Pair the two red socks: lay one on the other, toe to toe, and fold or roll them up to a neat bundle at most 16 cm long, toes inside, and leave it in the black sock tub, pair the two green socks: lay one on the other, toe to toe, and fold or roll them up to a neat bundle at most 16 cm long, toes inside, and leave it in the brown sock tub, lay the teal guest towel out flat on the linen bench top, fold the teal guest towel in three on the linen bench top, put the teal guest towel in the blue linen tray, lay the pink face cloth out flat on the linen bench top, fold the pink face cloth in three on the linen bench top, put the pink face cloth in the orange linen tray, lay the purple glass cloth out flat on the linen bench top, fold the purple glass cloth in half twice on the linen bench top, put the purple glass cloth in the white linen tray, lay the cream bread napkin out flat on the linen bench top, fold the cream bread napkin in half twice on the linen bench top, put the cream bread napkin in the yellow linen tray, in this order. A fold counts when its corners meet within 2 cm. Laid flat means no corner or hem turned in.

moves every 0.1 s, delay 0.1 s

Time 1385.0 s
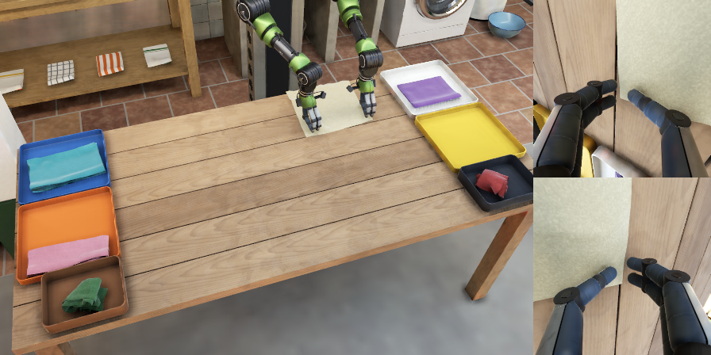C548 R539842628524586456541450424013t500484645i512514647m488514647e479746695 L597841651513586451477550583013t500516645i512485647m488485646e571749738

R499506501
hold
hold
hold
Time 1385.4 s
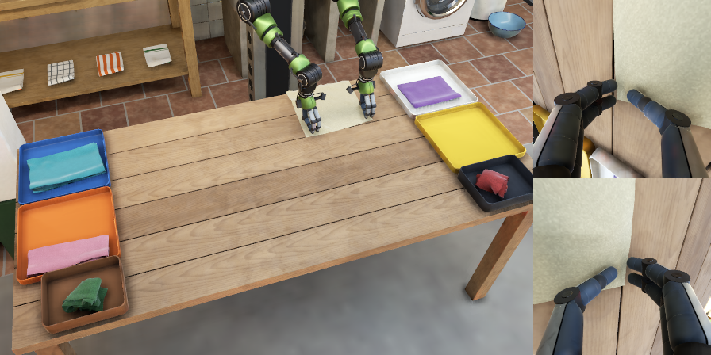C548 R539843628524586456541450424012t500485645i512514647m488514647e479746695 L597843651513586451477550583012t500515645i512485647m488485646e571748737

Rt500498500 Lt500501501
Rt500498501
L500501500t500502501
R500500499t500497501 L501501498
R500501497 L502500495
R501501494 L503500491t500503501
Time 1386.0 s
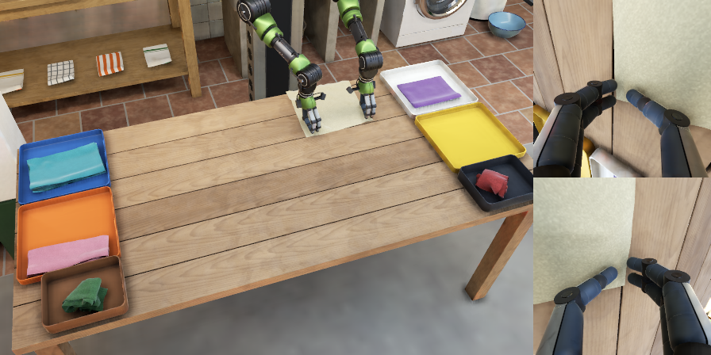C548 R539843628524587456541450424012t500485645i512514647m488514647e479746694 L597843650513586452477550583011t500514645i512485647m488485646e571748737

R501501492t500497501 L504500488
R502500491 L505500486t500503501
R502500490 L505500486t500504501
R502500490 L505500485
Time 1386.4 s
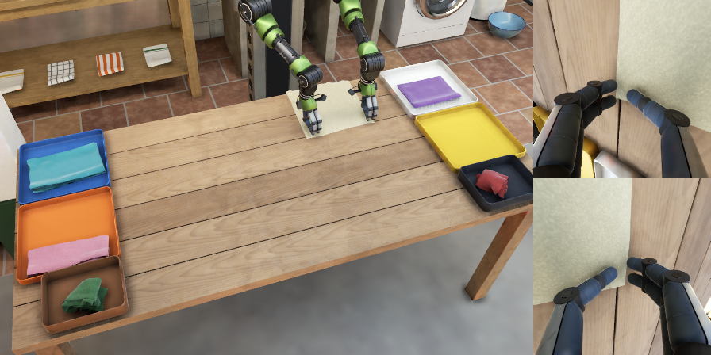C548 R539843626524587456541450424012t500485645i512514647m488514647e481745693 L599843647513586452477550583012t500515645i512485647m488485646e572748734

R502500491t500496502 L505500486
R501501493 L504500488t500504502
R501501495 L503500491
hold
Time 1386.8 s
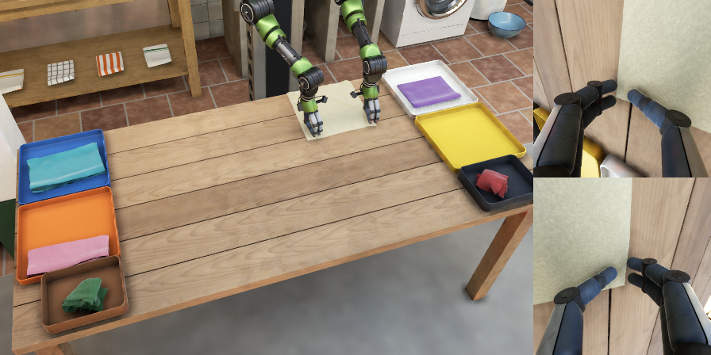C548 R540843623524587456541450424012t500485645i512514647m488514647e483745690 L600843642513587452477550584013t500516645i512485647m488485646e574747729

hold
Rt500496501
hold
hold
R499494501 L500494501t500502501
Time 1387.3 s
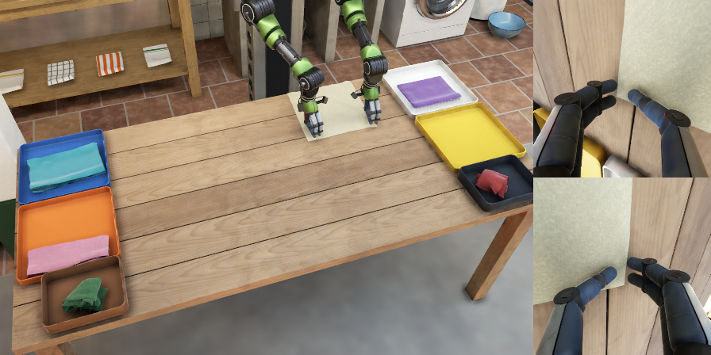C548 R540843622524586456541450424013t500485645i512514647m488514647e483744689 L601843641513587452477550584014t500516646i512485647m488485646e574747727

R499486501 L500486501
R498474502t500497501 L499475503t500501500
R498465505t500501500 L498466506t500499499
R495462511t500503499 L495462513t500498499
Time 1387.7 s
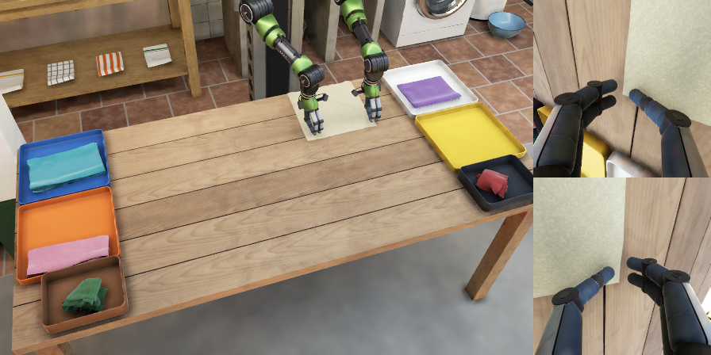C548 R540838622524587456541450424016t500481646i512514647m488514647e482745691 L601838641513587452477550584015t500518647i512485647m488485646e574747729

R494464516 L493464519
R494472516 L493472520
R495481514 L494481517
R497489509 L497489511
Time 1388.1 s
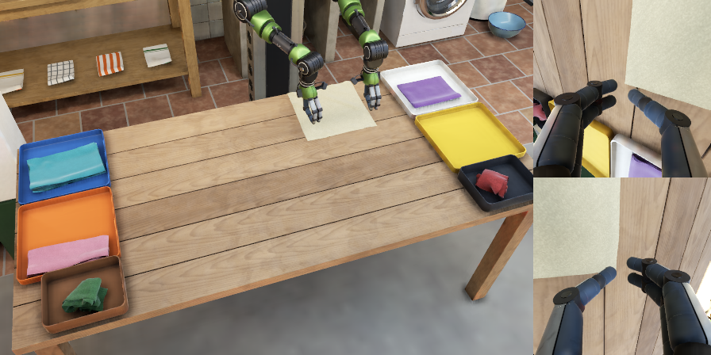C548 R539828627524586456541450424013t500484646i512514647m488514647e476747698 L599828647513586451477550583014t500516646i512485647m488485646e571749738

hold
hold
hold
hold
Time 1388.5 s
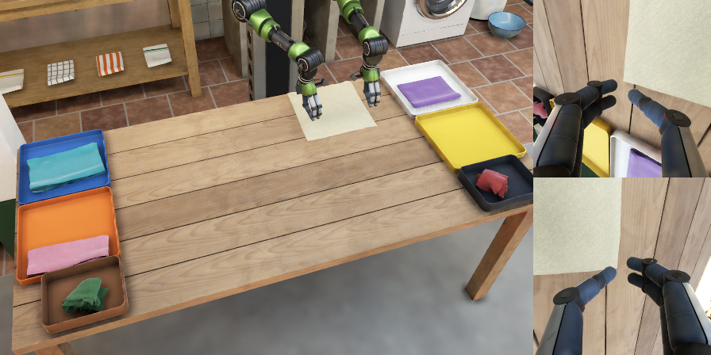C548 R538826628524587456541450424013t500484646i512514647m488514647e474748700 L599826648513586452477550583013t500516646i512485647m488485646e570749741

B497500500
B488501500
B474502500
L498498504 B462502501
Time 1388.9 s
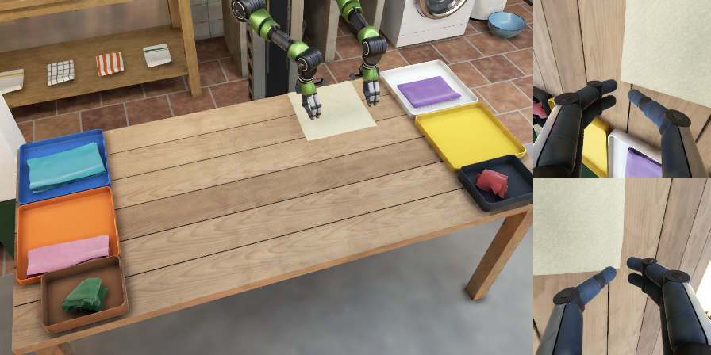C548 R538826630524587456541450424013t500484646i512514647m488514647e473748702 L598826651513587452477550584013t500516646i512485647m488485646e569749743

B452502501
B444503501
B439503501
B439503501
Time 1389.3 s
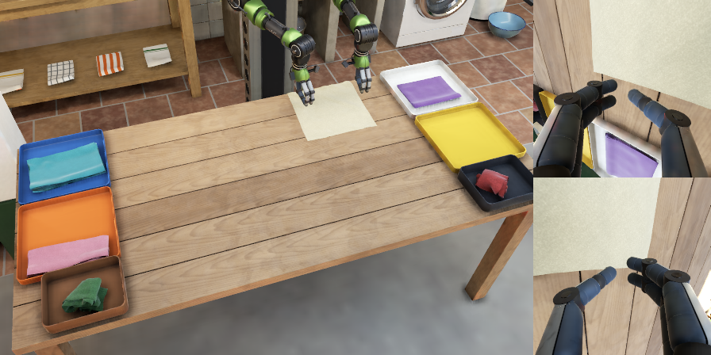C548 R532826654524586456542450424013t500484646i512514647m488514647e468748722 L592826674513586451477550583013t500516646i512485647m488485646e564749764

B442503501
B447503501
B455503501
B466502500
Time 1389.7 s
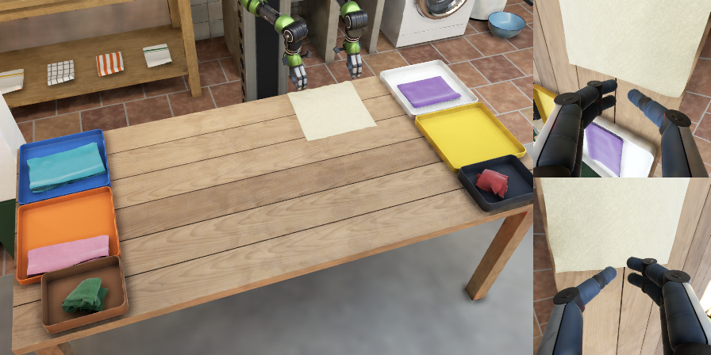C548 R526825677524586456542450424013t500484646i512514647m488514647e462748746 L586826698513586451477550583013t500516646i512485647m488485646e557749788

B479501500
B491500500
hold
hold
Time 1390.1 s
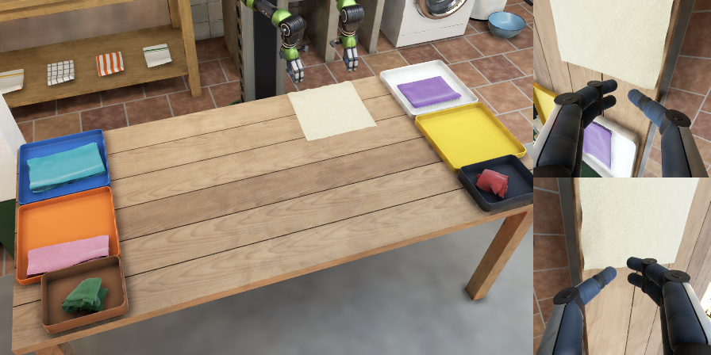C548 R523825686524586456542449425013t500484646i512514647m488514647e459748756 L584825707513586451477551583013t500516646i512485647m488485646e555749798

hold
hold
hold
R499498503 L499498503t500510500i500505500m500505500
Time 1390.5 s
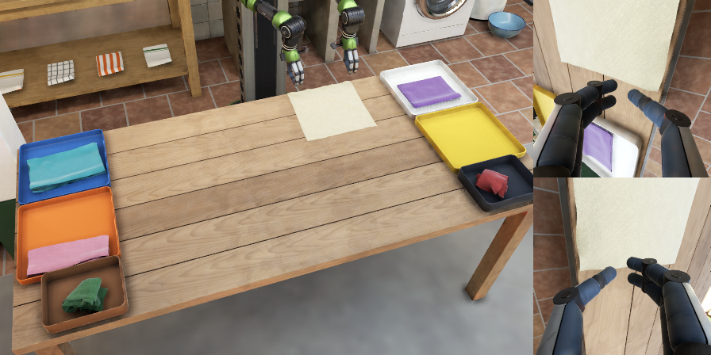C548 R524826684524587456542450424013t500484646i512514647m488514647e459748756 L584826705513587452477550583013t500516646i512485647m488485646e555749798

Lt500518501
Lt500528503
Lt500528502
Lt500528499
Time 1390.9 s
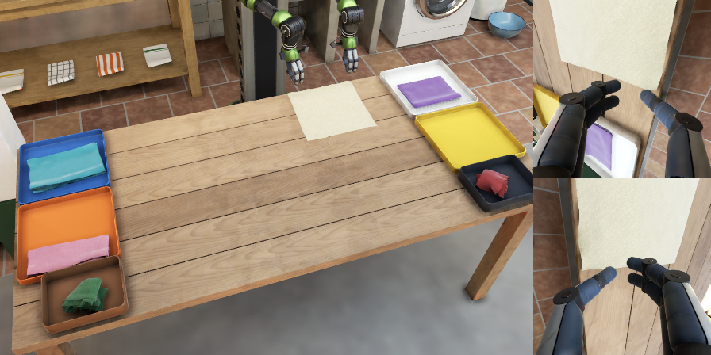C548 R524826684524586456542450424013t500484646i512514647m488514647e459748756 L584826705513586452477550583031t500538648i512490647m488490646e555749798

Lt500528496
Lt500526494
Lt500520495
Lt500515495
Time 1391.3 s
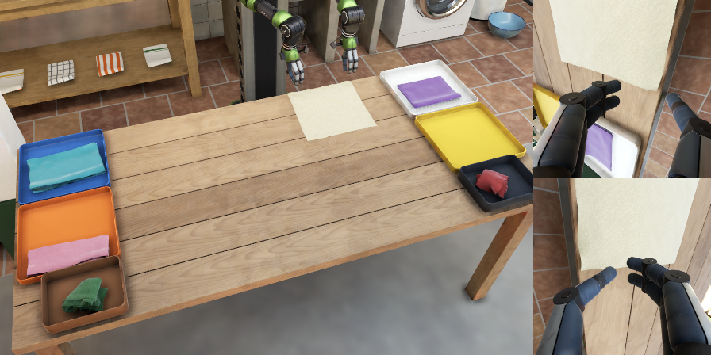C548 R524826684524586456542450424013t500484646i512514647m488514647e459748756 L584826705513586452477550583063t500571644i512490647m488490646e555749798

Lt500512496
Lt500511495
Lt500510495
Lt500509495
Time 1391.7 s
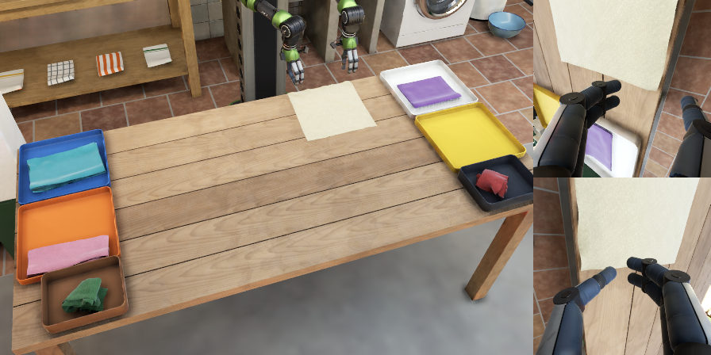C548 R524826684524587456542450424013t500484646i512514647m488514647e459748756 L584826705513586452477550583079t500586639i512490647m488490646e555749798

Lt500508496
Rt500490500i500495500m500496500 Lt500506496
Rt500481501
Rt500472504m500496500
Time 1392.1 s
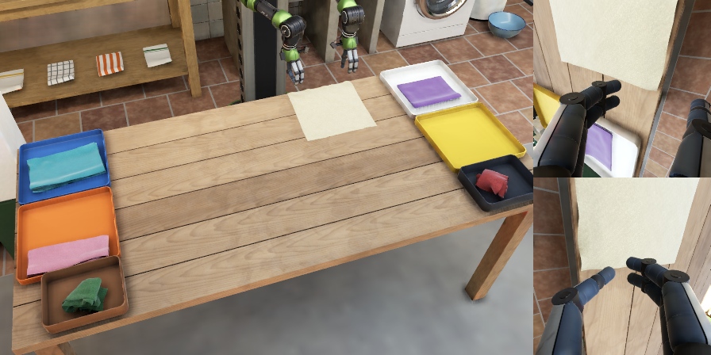C548 R524826684524586456542450424016t500479646i512513647m488513647e459748756 L584826705513586452477550583088t500596634i512490647m488490646e555749798

Rt500472502
Rt500472499 Lt500501500
Rt500472495
Rt500474494
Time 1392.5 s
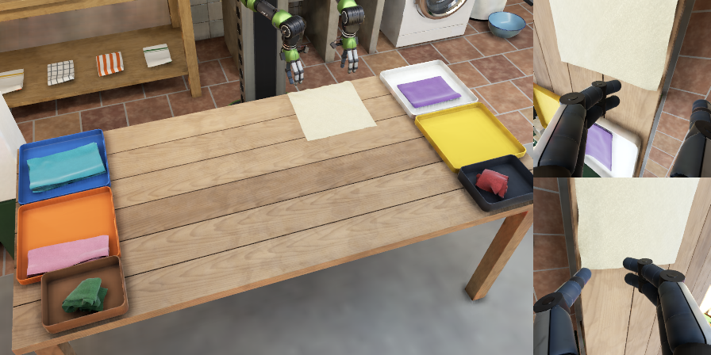C548 R524826684524587456542450424047t500445648i512510647m488510647e459748756 L584826705513586452477550583090t500597632i512490647m488490646e555749798

Rt500481495
Rt500486496
Rt500489496
Rt500490496
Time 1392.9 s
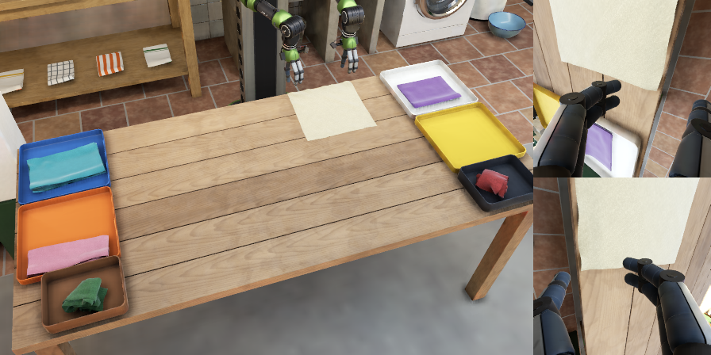C548 R524826684524587456542450424072t500421642i512510647m488510647e459748756 L584826705513586452477550583090t500597632i512490647m488490646e555749798

Rt500490496
Rt500491496
Rt500491495
Rt500493495
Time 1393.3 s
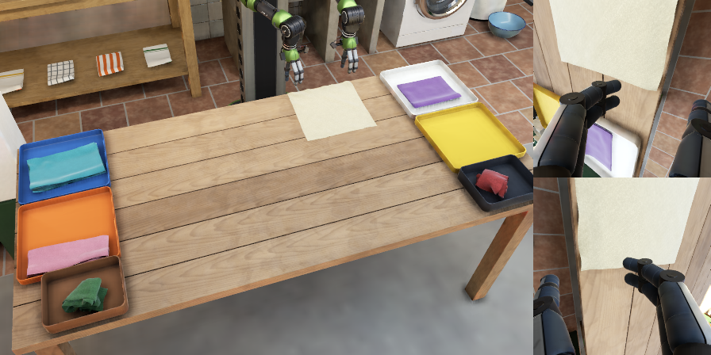C548 R524826684524587456542450424084t500409637i512510647m488510647e459748756 L584826705513586452477550583090t500597633i512490647m488490646e555749798

hold
R498500504498501499500 L500500506497502500500
R495500508495502498500 L500501511495505499500
R493501513492503496500 L501502517491509499500
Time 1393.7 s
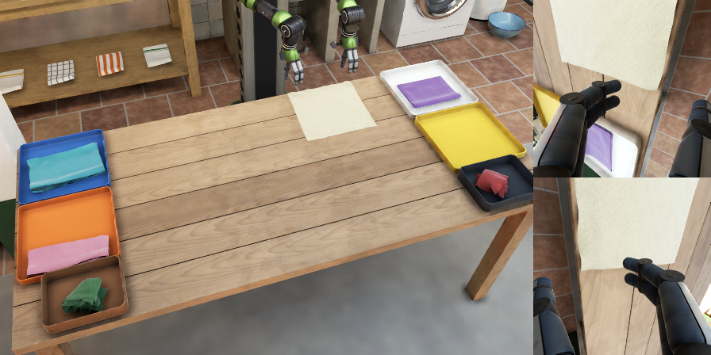C548 R523826685524586455541449425090t500403632i512510647m488510647e459748756 L584826706513586450478551583090t500597633i512490647m488490646e554749798

R492502516490504495500 L501502519489511498500
R493505516488504494500 L501505519487513498500
R494507514488504494500 L501507516486513498500
R495509510487504494500 L501509512486514498500
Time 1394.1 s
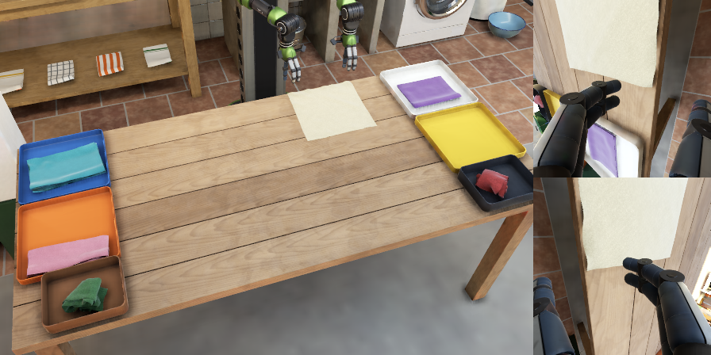C548 R521827689527579445535439429090t500403632i512510647m488510647e453749763 L584827711507579439489561578090t500597633i512490647m488490646e551749807

R497511507487505494500 L501511508486514499500
R499515504488505494500 L501515503487514499500
R500519502489504495500 L501519500488513499500
R502523498491503496500 L501523494490512499500
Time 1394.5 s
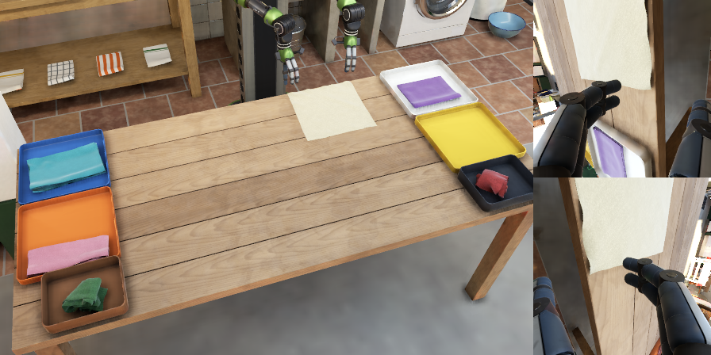C548 R521831691528569433527428437090t500403632i512510647m488510647e448749768 L584831713498569428501572569090t500597633i512490647m488490646e548748812

R504527496493503497500 L501527490492511500500
R504528495495503497500 L501528490494509500500
R503528496496502498500 L501528492496507500500
R501524498 L501523496
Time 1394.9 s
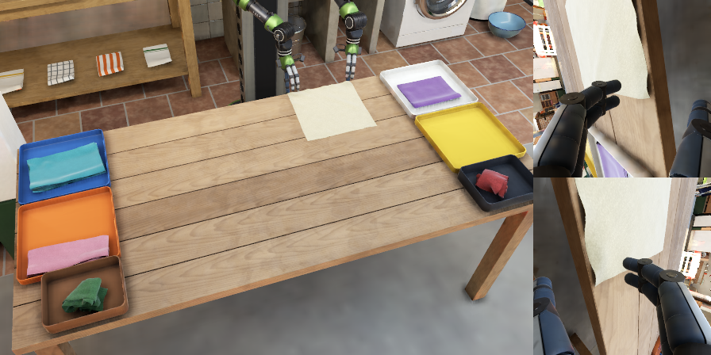C548 R522839689528563427522422442090t500403632i512510647m488510647e450749766 L585839710489562422509578562090t500597633i512490647m488490646e550749807

R501518499 L500518499
R500511501 L499510500
L499505501
R499501501
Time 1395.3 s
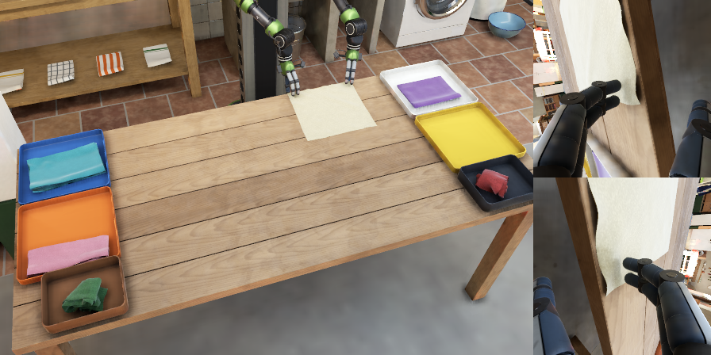C548 R522845688528561426522421443090t500403632i512510647m488510647e453749763 L585845709487561422511579560090t500597633i512490647m488490646e552749803

hold
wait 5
L500500500
hold
hold
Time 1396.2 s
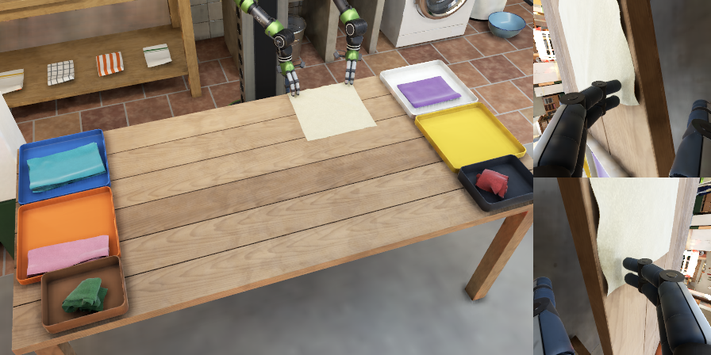C548 R522845688528561426522421443090t500403632i512510647m488510647e453749763 L585846709487561422511579560090t500597633i512490647m488490646e553749802

hold
R499503503 L499501502
R498506506 L498503503
R497507506 L498504502
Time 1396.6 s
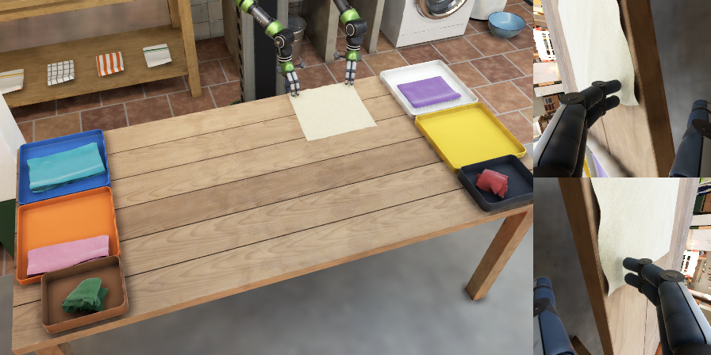C548 R522846689528561426522421443090t500403632i512510647m488510647e454749763 L585846709487561422511579560090t500597633i512490647m488490646e553749802

R498507504 L499505502
L499503501
R499503502 L499501502
R498501505 L498500504
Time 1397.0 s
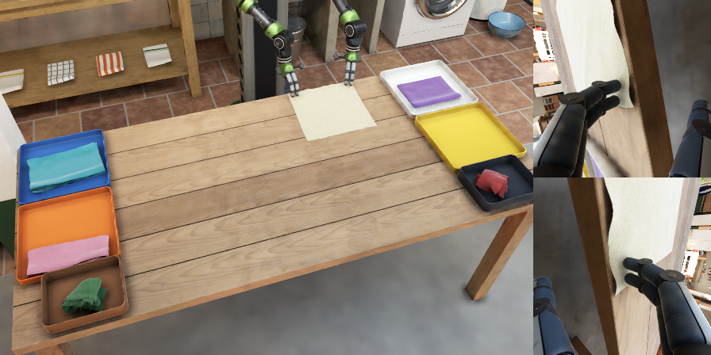C548 R522848690528561426522421443090t500403632i512510647m488510647e454749763 L585847709487561422511579560090t500597633i512490647m488490646e553749802

R497501507 L497500507
R496501509 L497499509
R496500510 L497499510
R496500509
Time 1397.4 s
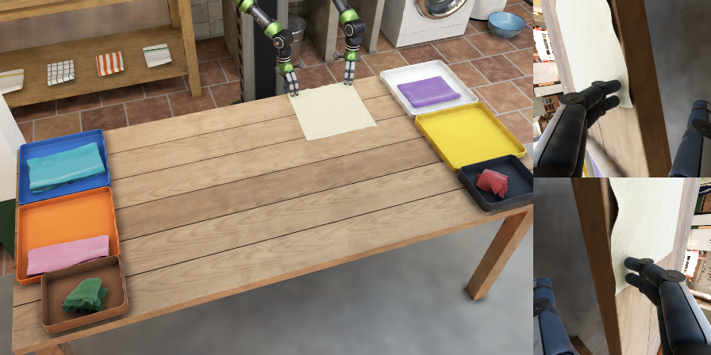C548 R521848691528561426522421443091t500403632i512511647m488511647e453749763 L584847711487561422511579560090t500597633i512490647m488490646e552749803

L498500505
hold
hold
hold
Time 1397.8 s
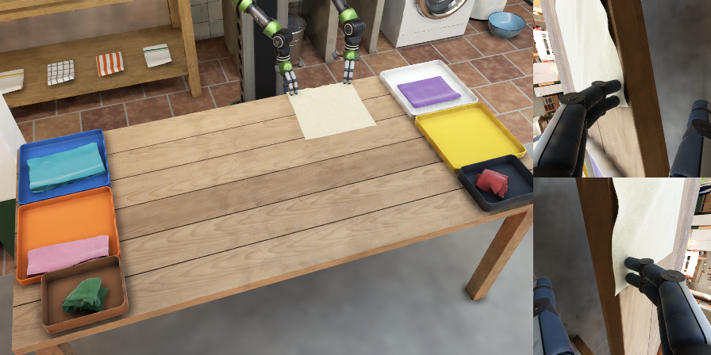C548 R520848693528561426522421443091t500403632i512511647m488511647e452749765 L584847712487561422511579560090t500597633i512490647m488490646e552749804

Lt500494505
Lt500492506
Lt500495504
Lt500492505
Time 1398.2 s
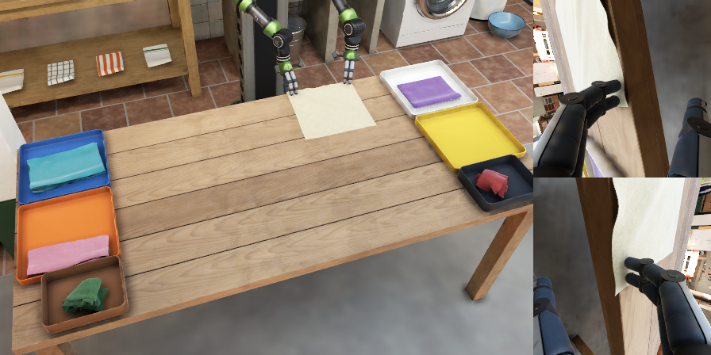C548 R520848693528561426522421443091t500403632i512511647m488511647e452749765 L584847712487561422511579560084t500591637i512490647m488490646e552749804

Lt500492505
Lt500492505
Lt500492505
Lt500492504
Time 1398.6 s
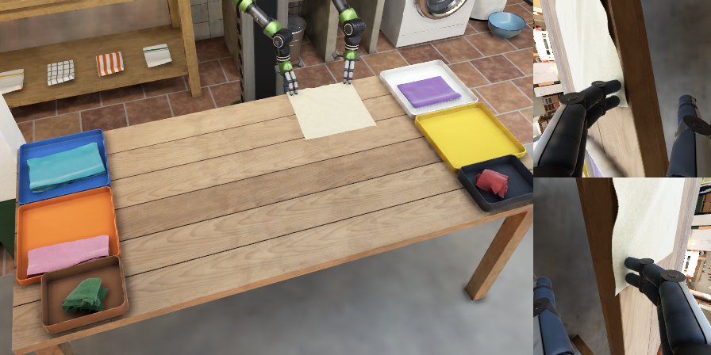C548 R520848693528561426522421443091t500403632i512511647m488511647e452749765 L584847712487561422511579560076t500583642i512490647m488490646e552749804

Lt500491504
Lt500491504
Lt500491504
Lt500491503
